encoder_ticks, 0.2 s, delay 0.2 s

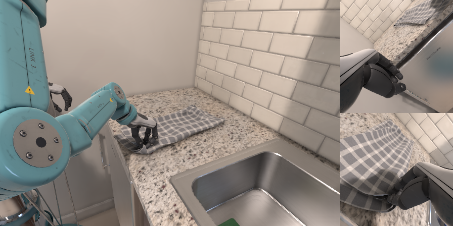R joints -45 31 10 135 -5 -67 63, 223 -398 937, 0 0 -100, 76 -65 0, 0, tips 15 36 124, 21 50 126, 5 52 124. L joints 2 27 -45 124 15 -56 6, 308 31 955, 12 -13 -98, -66 73 -18, 10, tips 15 -34 124, 21 -59 125, 4 -60 125. Torso joints 470. Camera -243 -619 1324, 85 25 -46, 30 -95 5
1536,2398,2158,3580,1995,1281,2766,0,15,36,124,21,50,126,5,52,124,2073,2357,1531,3454,2217,1411,2119,10,15,-34,124,21,-59,125,4,-60,125,470

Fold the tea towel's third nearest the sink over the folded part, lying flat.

1548,2401,2156,3567,1999,1283,2764,0,18,65,111,19,31,116,5,45,121,2074,2357,1531,3454,2217,1410,2119,10,15,-34,124,21,-59,125,4,-60,125,470
